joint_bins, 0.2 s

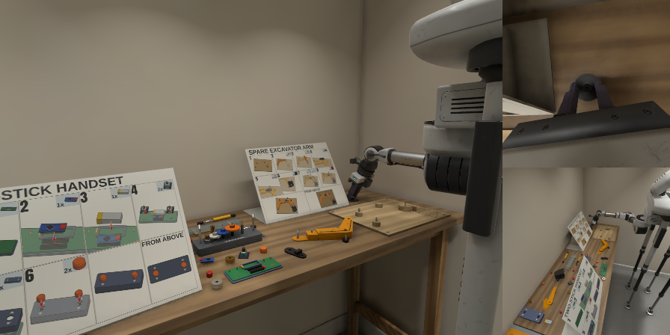R joints 79 82 -87 89 -99 66 2, 802 -304 24, 45 6 -89, 13 -99 0, 30. Torso joints 616. Base. Camera -87 680 379, 87 -46 -17, -47 -88 -3

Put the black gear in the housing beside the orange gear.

128 127 127 127 127 126 128 70 128 128 128 128
